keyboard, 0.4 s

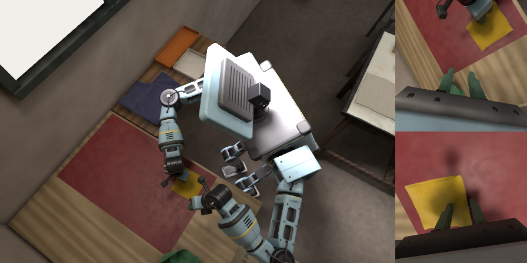R -95 1341 384, 3 100 -2, -89 4 45, 40. L -14 1161 214, -43 90 0, 89 42 17, 33. Base. Camera 1364, 0 90 44, 100 0 0

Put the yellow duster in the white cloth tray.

R> a1 f11
